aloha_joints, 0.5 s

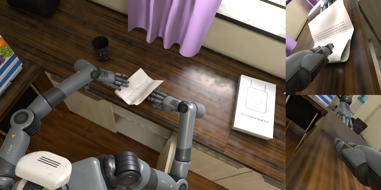R joints -29 37 48 114 95 -83 -56, 337 -517 747, 21 14 -97, 78 57 25, 28, tips 58 103 74, 33 143 97, 6 152 101, -22 144 97. L joints 89 -3 -74 45 110 -54 -54, 550 -279 769, 11 -6 -99, 28 96 -3, 25, tips 58 -103 74, 33 -142 97, 6 -147 109, -22 -144 97. Torso joints 491. Camera -48 -201 1883, 39 -19 -90, -33 -94 5
[1.547, -0.048, -1.290, 0.794, 1.926, -0.939, -0.937, 0.26, 0.058, -0.103, 0.074, 0.033, -0.142, 0.097, 0.006, -0.147, 0.109, -0.022, -0.144, 0.097, -0.507, 0.644, 0.830, 1.983, 1.657, -1.452, -0.979, 0.29, 0.058, 0.103, 0.074, 0.033, 0.143, 0.097, 0.006, 0.152, 0.101, -0.022, 0.144, 0.097, 0.491]

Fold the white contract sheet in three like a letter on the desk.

[1.528, -0.239, -1.175, 0.394, 1.917, -1.019, -1.186, 0.28, 0.058, -0.103, 0.073, 0.033, -0.143, 0.097, 0.006, -0.153, 0.102, -0.022, -0.144, 0.097, -0.504, 0.646, 0.825, 1.977, 1.655, -1.451, -0.982, 0.30, 0.058, 0.103, 0.074, 0.034, 0.142, 0.098, 0.006, 0.152, 0.101, -0.022, 0.144, 0.098, 0.492]
